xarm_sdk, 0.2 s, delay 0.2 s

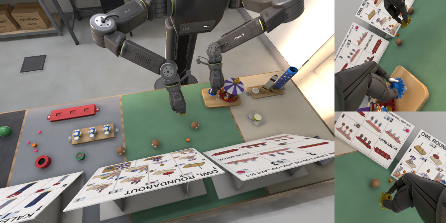R 534 -188 81, 2 20 -98, 100 -1 1, 5, tips 13 26 104, 13 51 106, 6 38 55, -8 35 49, -18 34 44. L 447 7 63, 6 22 -97, -97 24 -1, 6, tips 13 -25 104, 13 -49 105, 5 -38 53, -9 -36 47, -18 -35 43. Base. Camera 881 -360 726, -48 14 -87, 23 97 3
right.set_servo_cartesian([533.8, -187.6, 81.0, 179.2, -11.6, 89.3])
right.set_gripper_position(57)
right.move_thumb(12.7, 26.4, 104.4)
right.move_index(12.9, 51.1, 105.6)
right.move_middle(5.7, 37.7, 55.0)
right.move_ring(-8.1, 35.0, 49.1)
right.move_little(-17.9, 33.9, 44.3)
left.set_servo_cartesian([447.1, 6.8, 62.9, -179.4, 13.2, -103.5])
left.set_gripper_position(64)
left.move_thumb(13.0, -25.1, 104.2)
left.move_index(13.2, -49.2, 105.2)
left.move_middle(5.4, -38.2, 52.5)
left.move_ring(-8.8, -36.2, 47.2)
left.move_little(-18.4, -35.4, 42.8)
base.move(0.0, 0.0, 0.0)

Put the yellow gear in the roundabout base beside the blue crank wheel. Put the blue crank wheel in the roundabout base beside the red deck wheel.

right.set_gripper_position(0)
right.move_thumb(13.2, 33.5, 102.5)
right.move_index(14.0, 43.7, 103.3)
right.move_middle(5.7, 37.8, 55.2)
right.move_ring(-8.2, 34.3, 48.9)
right.move_little(-17.7, 33.9, 44.6)
left.set_servo_cartesian([447.6, 7.3, 50.1, -179.4, 13.2, -103.5])
left.set_gripper_position(0)
left.move_thumb(15.7, -40.0, 99.0)
left.move_index(15.3, -35.2, 99.9)
left.move_middle(5.4, -38.2, 52.4)
left.move_ring(-9.1, -35.6, 47.0)
left.move_little(-18.1, -35.4, 42.7)
base.move(-0.1, 0.0, 0.0)
